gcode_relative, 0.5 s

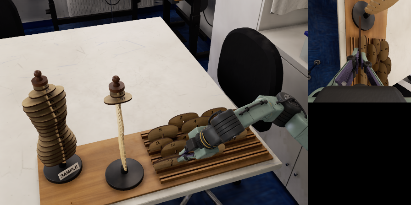R 233 567 157, 24 46 -85, 75 46 47, 4. Base. Camera -487 493 950, 76 18 -62, 23 -97 0

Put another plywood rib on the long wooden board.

G91 G1 X54.8 Y-64.8 Z-40.3 A-11.1 B17.1 C-1.8 S0.0
